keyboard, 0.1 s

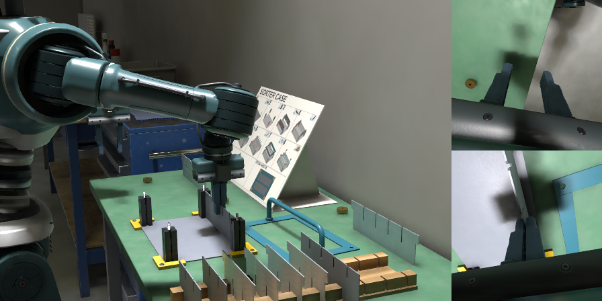R -26 468 1408, 1 100 0, 95 0 33, 2. L -323 384 1688, 0 100 0, -94 0 -33, 40. Base. Camera 529, -1 23 97, 100 3 0

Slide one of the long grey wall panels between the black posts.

R> z14
